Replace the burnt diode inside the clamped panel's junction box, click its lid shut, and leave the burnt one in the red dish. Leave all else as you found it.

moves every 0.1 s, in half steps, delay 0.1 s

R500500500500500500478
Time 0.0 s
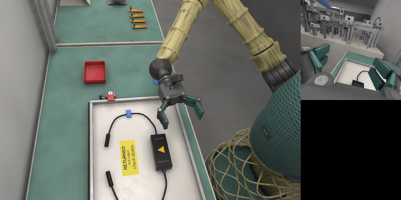C551 R542653352533507406406508468112e578609506

R496506501504502502500
R489518502511504506500
R474540504525506513500
R458566510541510517500
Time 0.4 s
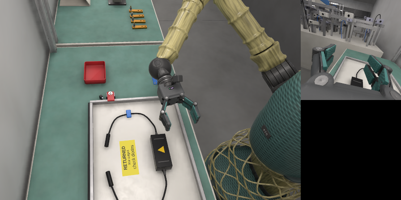C551 R539657352529517406404506471090e580605503

R449578512549512521500
R447582512554512523500
R452570512547510518500
R468546509533508511500
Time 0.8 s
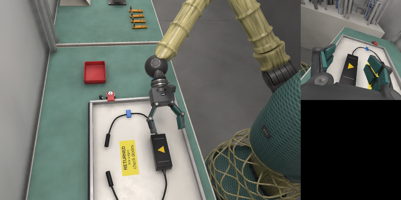C551 R528673355518551416402501480090e585587486

R484524506519504507500
R494508502508502503500
hold
R500502500
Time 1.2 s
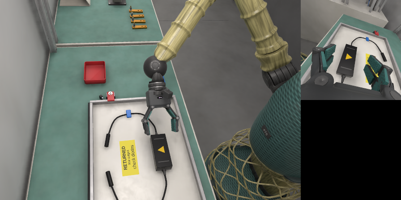C551 R526676356514558420402500482090e587583480

hold
hold
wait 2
R502504490500500500488
R506510476
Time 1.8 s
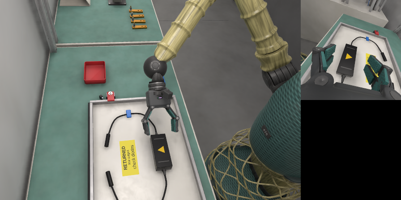C551 R526677355514559420402500482086e586583480

R509522458500502500500
R511532448
R509540455
R505544469
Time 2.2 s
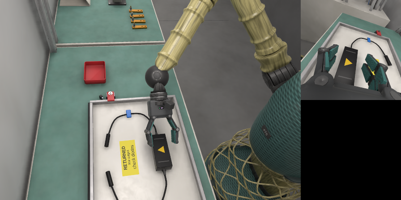C551 R528683346514559420401500483078e581585474

R503536485
R503524495
R502512499
hold
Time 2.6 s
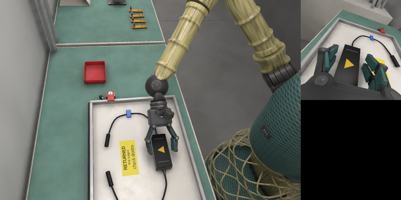C551 R528689344514559420401500483078e577589473

hold
R500498500500500500460
R500498500500500500460
R500500500500500500460
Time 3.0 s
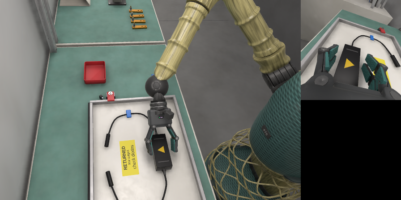C551 R528689344514558420401500483064e577589473

R502500499500500500460
R502500499500500500490
R502500499500500500490
R502500499500500500490
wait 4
R502492499
R500480497
R495456497
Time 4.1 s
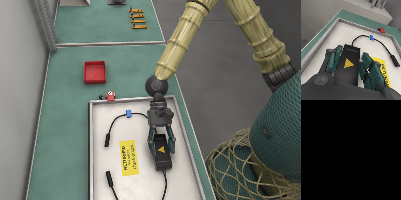C551 R528688344514558420401500483057e578588473

R480448496
R448462492
R422484486
R411506482
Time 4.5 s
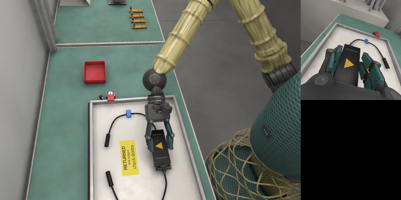C551 R521680343514559420401500483057e578585467

R416520485
R444542490
R473558497e463542497
R493550498e475532505
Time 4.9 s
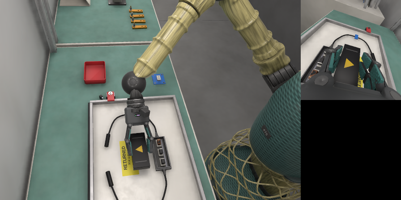C551 R506686340514559420402500483057e569593462

R500532500e485518505
R502514499e494506500
Re498502501
R501502502
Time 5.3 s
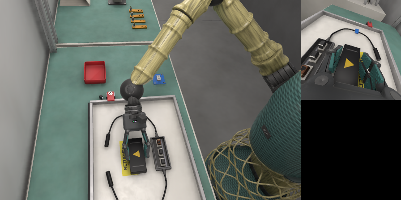C551 R506692340514558420401500483057e567596462

hold
hold
hold
R500500500502500499517
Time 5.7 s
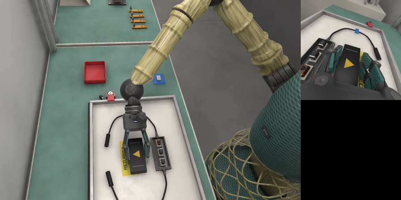C551 R506692340514558420401500483057e567596463

hold
R502500499501500502500
hold
R500492500
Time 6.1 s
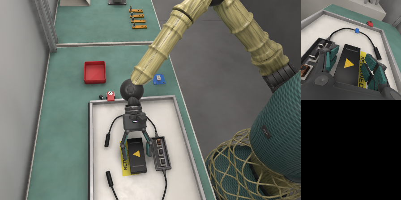C551 R506692340513559420401500483074e567596462

R499482498
R504464502
R514442507
R533440519
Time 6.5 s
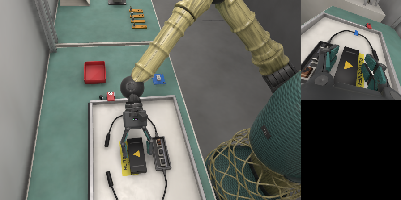C551 R507685341513559420401500483074e571591463

R558456537
R574476547
R576488548
R562494539
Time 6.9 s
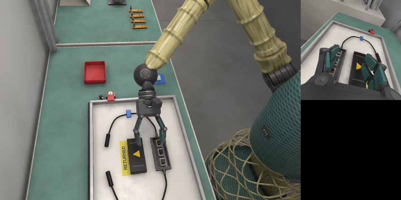C551 R521678350513559420401499484074e582584474

R543498526
R523500515
hold
hold
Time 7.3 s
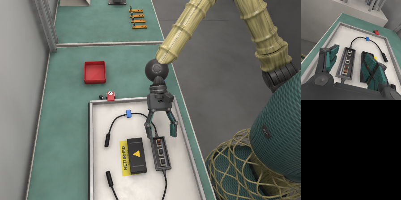C551 R527678354513559420401499483074e586582479

hold
hold
hold
R498514501500500500460
R500532503500500500460
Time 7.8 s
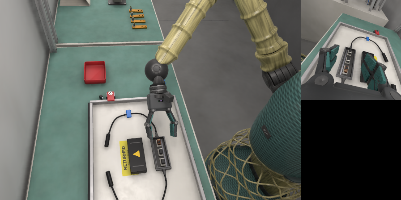C551 R527678354513559420401500483074e585583478

R500546503500500500460
R500546503500500500461
R500538500
R500524500
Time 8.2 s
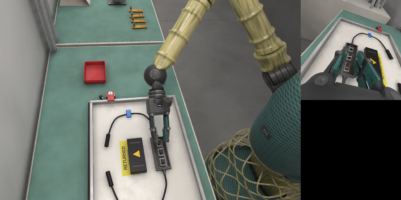C551 R526688354513559420401500483017e581588479

hold
R502502499
R502500499500500500483
hold
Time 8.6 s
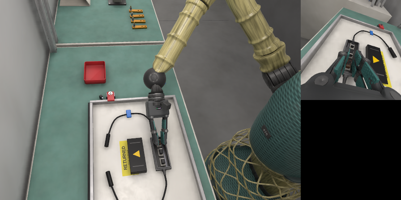C551 R527690354514559420401500483014e580589479

hold
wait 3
R500490500
R502478499e508494503
R502456499
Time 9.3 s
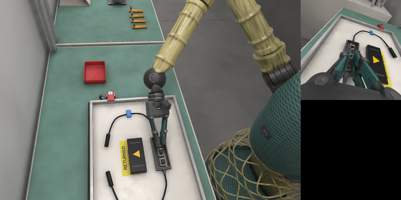C551 R526689354514559420401500483011e580588479

R498438501
R486440517500506500500
R470446536500514500500
R456460559499522498500
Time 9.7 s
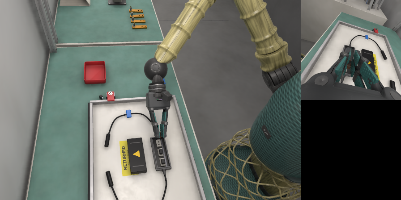C551 R523676358510559420401500488011e588582481

R445476574499526498500
R438490582500528500500
R432496587498532501500
R432498590498534501500
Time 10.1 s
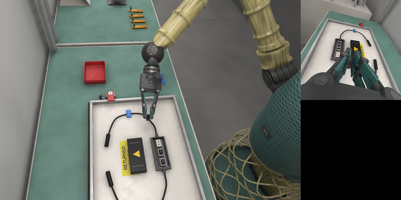C551 R511672375493558419400500509011e595581491

R429500592501534502500
R429502592501534502500
R429502590500534500500
R428502594500534500500
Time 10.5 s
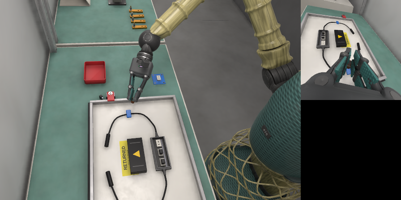C551 R495672396473557422406500533011e599582498

R428502594500534500500e513504521
R431500591501534502500e511504519
R429498592501536502500
R429500595501536502500
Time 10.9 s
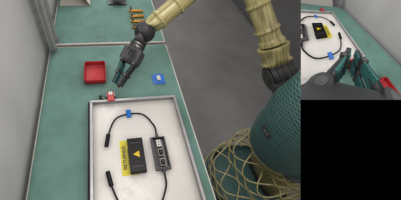C551 R480672416455557431417500555011e602583502

R429502592501534502500
R429502592500534500500
R431502591500534500500
R435500584501532502500
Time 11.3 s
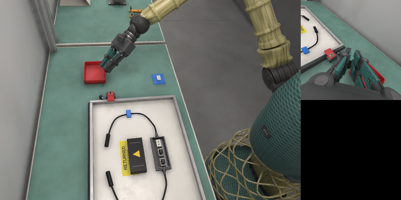C551 R465673437439556444433501574011e601584502

R443500575501528502500
R459500554501522502500
R475500532501514502500
R489500515501508502500
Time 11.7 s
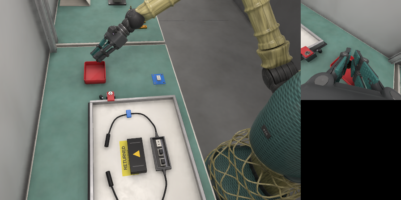C551 R456673449431556455445500584011e599584500

hold
hold
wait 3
R502498496
hold
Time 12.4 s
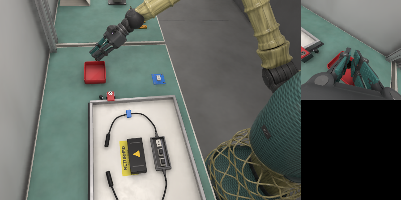C551 R455673450430556456446500584011e599584500

hold
hold
R496510498
R492526494
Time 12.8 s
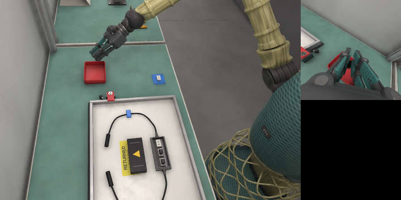C551 R455673449430556456446500584011e598584500

R484550490
R480564489
R485570492
R493562495
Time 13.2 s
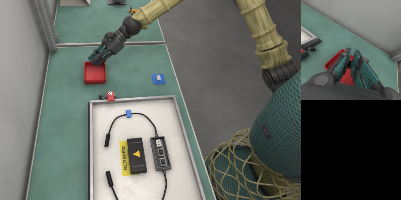C551 R452684447430556456446500584011e591594504

R500542497
R502524499
R502510499
hold
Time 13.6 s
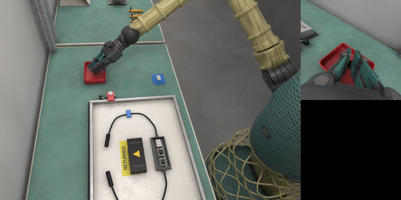C551 R451693447430556456446500584011e589599509

hold
hold
R502500499500500500514
R502500499500500500513
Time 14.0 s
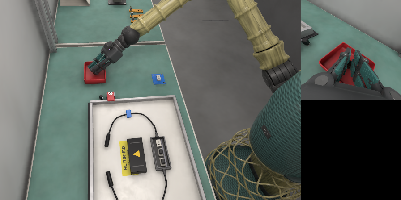C551 R451693447430556456446500584016e589600509

hold
hold
hold
hold
R500486500
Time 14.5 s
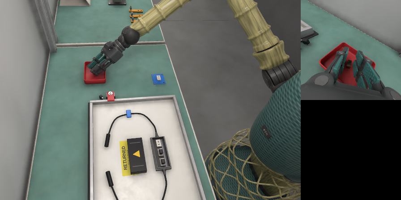C551 R451693447430556456446500584024e589600509

R499468498500500500526
R500444497
R502430496500496500500
R504430483500480500500e515464471
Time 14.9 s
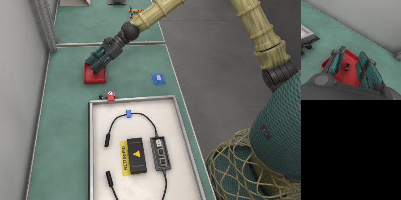C551 R451683447430556455445500584050e592592503

R508444469500460500500
R509472461498444501500
R512494453498432501500
R515508450498426501500
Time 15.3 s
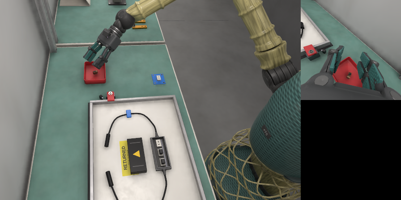C551 R453675439452555432418500558050e588594502

R517510449497426500500
R518510450496426501500
R518512450496424501500
R516514452497426500500
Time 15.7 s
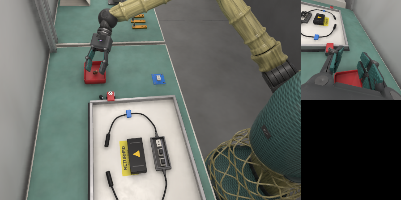C551 R457677428494554416400500507050e573607496

R516514452496426498500
R516512452496426498500
R516516452496426498500
R515524453496432498500
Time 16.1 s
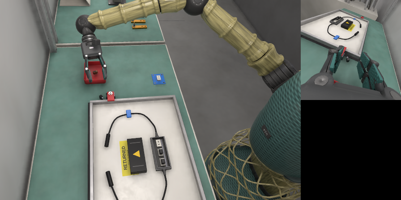C551 R460679419539553424411500454050e555624478

R513532460499440498500
R509534477499462498500
R505534488
R504522499
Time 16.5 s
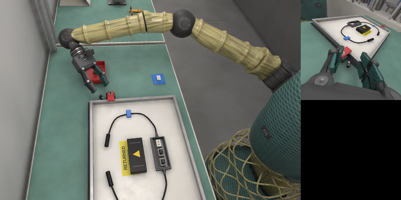C551 R462686414559552438427500431050e546636464

hold
hold
hold
hold
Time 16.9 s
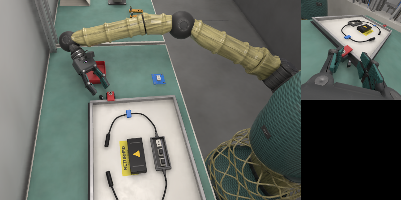C551 R462687413559551438427500431050e546637464

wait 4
R500502494500498500467
R499504490
R500510487500498500500
R499514490
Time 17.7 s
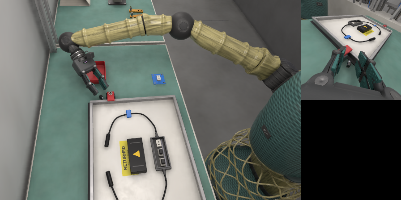C551 R462688412560551438428500430018e545638462

R500522494
R500528497
R502526499
R500518500
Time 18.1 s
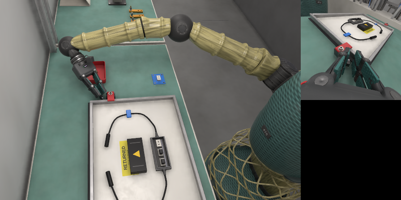C551 R462693411560551438428500430017e545640462

R500510500
hold
R502500499
hold
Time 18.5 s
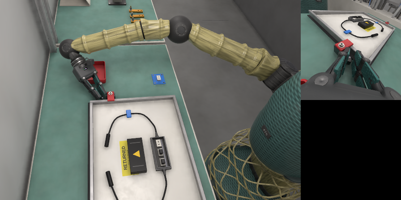C551 R462695411560551438428500430017e544641462

R502498499500500500483
hold
hold
hold
hold
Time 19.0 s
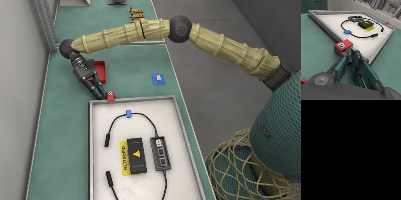C551 R462695411560551438428500430011e544641462

hold
R500490500
R500478500
R502456499
R502438496501500502500
R507426486504502505500
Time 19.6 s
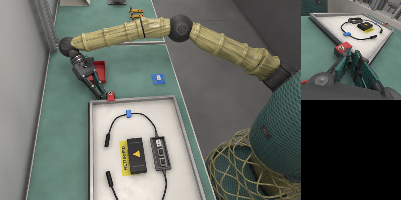C551 R462689411560551438428500430011e545637461

R513430473511504509500e525432508
R527444448520510517500e543400513
R540464424529514525500e558374503
R550480407536516530500
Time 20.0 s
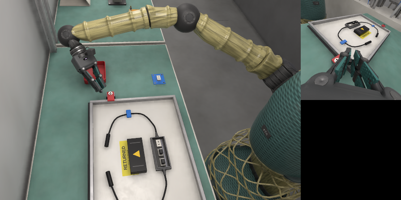C551 R466677403552563442425501434011e554617463

R553490402539518533500
R553498402541520533500
R553498402545520530500
R553498399545520528500
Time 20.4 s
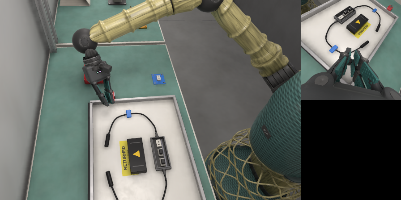C551 R477675382528587458416500445011e570590448

R553500396546520526500e577420368
R555500398548520525500e564446384
R553498399546518523500e547468399
R553498399547518521500e535488399
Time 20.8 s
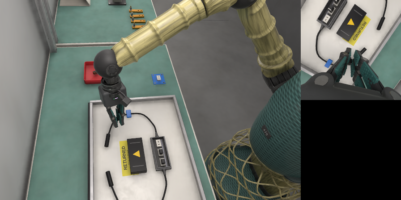C551 R488676360506599488409500459011e583577423

R555500398548520519500e525504394
R554502401548520516500e514520390
R553504405547518515500e509532384
R548510411544518512500e512544376
